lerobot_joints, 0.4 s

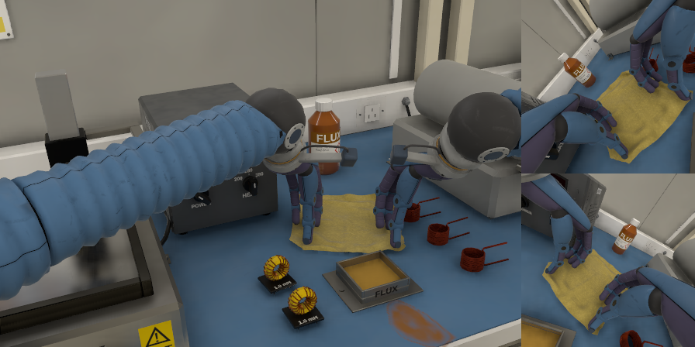R joints 103 47 -98 117 -129 68 -82, 740 -124 23, 6 26 -96, 97 -22 0, 36, tips 15 16 145, 23 67 142, 6 67 142, -11 68 138. L joints 95 31 -87 96 70 -60 38, 806 -12 20, -7 -5 -100, -84 54 3, 36, tips 15 -16 145, 23 -67 142, 6 -67 142, -11 -68 137. Torso joints 228. Camera 144 291 463, 86 -29 -43, -35 -94 -5
{"right_j1.pos": 102.9, "right_j2.pos": 47.2, "right_j3.pos": -98.4, "right_j4.pos": 117.2, "right_j5.pos": -128.6, "right_j6.pos": 68.2, "right_j7.pos": -82.4, "right_grip.pos": 31, "right_thumb_x.pos": 15.0, "right_thumb_y.pos": 16.0, "right_thumb_z.pos": 144.6, "right_index_x.pos": 22.7, "right_index_y.pos": 66.7, "right_index_z.pos": 142.2, "right_middle_x.pos": 6.1, "right_middle_y.pos": 67.0, "right_middle_z.pos": 141.8, "right_ring_x.pos": -10.6, "right_ring_y.pos": 67.7, "right_ring_z.pos": 137.7, "left_j1.pos": 95.2, "left_j2.pos": 31.2, "left_j3.pos": -87.1, "left_j4.pos": 96.5, "left_j5.pos": 69.7, "left_j6.pos": -59.5, "left_j7.pos": 38.3, "left_grip.pos": 31, "left_thumb_x.pos": 15.0, "left_thumb_y.pos": -16.4, "left_thumb_z.pos": 144.8, "left_index_x.pos": 22.8, "left_index_y.pos": -66.8, "left_index_z.pos": 141.9, "left_middle_x.pos": 5.8, "left_middle_y.pos": -67.0, "left_middle_z.pos": 142.1, "left_ring_x.pos": -11.0, "left_ring_y.pos": -67.5, "left_ring_z.pos": 137.5, "t1.pos": 227.8}

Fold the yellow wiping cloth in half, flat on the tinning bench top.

{"right_j1.pos": 102.0, "right_j2.pos": 47.2, "right_j3.pos": -98.7, "right_j4.pos": 116.7, "right_j5.pos": -129.4, "right_j6.pos": 67.6, "right_j7.pos": -82.3, "right_grip.pos": 31, "right_thumb_x.pos": 15.2, "right_thumb_y.pos": 16.3, "right_thumb_z.pos": 144.5, "right_index_x.pos": 22.7, "right_index_y.pos": 66.8, "right_index_z.pos": 142.3, "right_middle_x.pos": 6.2, "right_middle_y.pos": 67.3, "right_middle_z.pos": 142.0, "right_ring_x.pos": -10.6, "right_ring_y.pos": 67.6, "right_ring_z.pos": 137.8, "left_j1.pos": 94.5, "left_j2.pos": 31.2, "left_j3.pos": -87.2, "left_j4.pos": 96.3, "left_j5.pos": 69.1, "left_j6.pos": -59.1, "left_j7.pos": 38.3, "left_grip.pos": 30, "left_thumb_x.pos": 15.0, "left_thumb_y.pos": -16.3, "left_thumb_z.pos": 144.8, "left_index_x.pos": 23.0, "left_index_y.pos": -66.6, "left_index_z.pos": 142.0, "left_middle_x.pos": 5.8, "left_middle_y.pos": -66.8, "left_middle_z.pos": 142.0, "left_ring_x.pos": -11.0, "left_ring_y.pos": -67.4, "left_ring_z.pos": 137.5, "t1.pos": 227.7}
